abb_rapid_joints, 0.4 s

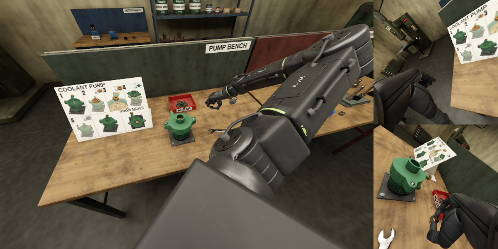R joints 39 121 -84 100 -8 26 94, 286 -594 142, 7 0 -100, 99 14 7, 6, tips 14 25 90, 15 51 92, 6 37 53, -8 35 47, -18 35 43. L joints 104 37 -91 104 68 -81 69, 559 102 305, 0 0 -100, -100 0 0, 81, tips 13 10 103, 18 -89 104, 3 -90 105, -11 -90 102, -24 -88 86. Torso joints 749. Base. Head -56 48. Camera 97 -67 599, 38 -56 -74, -83 -56 0
T_ROB_R: MoveAbsJ [38.8,120.8,-83.5,99.9,-7.9,25.9,94.2], vmax, fine, tool0;
T_ROB_R: g_MoveTo 6.1;
T_ROB_R: Set_thumb [14.2,25.4,90.2];
T_ROB_R: Set_index [14.9,50.8,91.8];
T_ROB_R: Set_middle [5.7,37.5,52.8];
T_ROB_R: Set_ring [-8.5,34.9,47.3];
T_ROB_R: Set_little [-18.2,34.9,42.6];
T_ROB_L: MoveAbsJ [104.0,37.3,-90.8,104.5,68.4,-80.7,69.1], vmax, fine, tool0;
T_ROB_L: g_MoveTo 80.6;
T_ROB_L: Set_thumb [12.6,10.3,103.3];
T_ROB_L: Set_index [17.7,-89.1,104.2];
T_ROB_L: Set_middle [3.3,-89.6,105.2];
T_ROB_L: Set_ring [-10.6,-90.1,102.1];
T_ROB_L: Set_little [-23.7,-87.9,85.7];
Set_torso [749.4];
Set_base [0.0,0.0,0.0];
Set_head [-55.6,47.6];

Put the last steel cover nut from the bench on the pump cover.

T_ROB_R: MoveAbsJ [27.4,119.8,-69.0,113.3,-12.3,17.4,99.7], vmax, fine, tool0;
T_ROB_R: g_MoveTo 0.0;
T_ROB_R: Set_thumb [14.8,32.3,87.5];
T_ROB_R: Set_index [16.1,44.2,88.8];
T_ROB_R: Set_middle [5.7,37.0,53.5];
T_ROB_R: Set_ring [-8.6,35.1,47.3];
T_ROB_R: Set_little [-17.9,34.9,42.5];
T_ROB_L: MoveAbsJ [104.0,37.3,-90.7,104.6,68.4,-80.7,69.1], vmax, fine, tool0;
Set_head [-55.5,47.5];
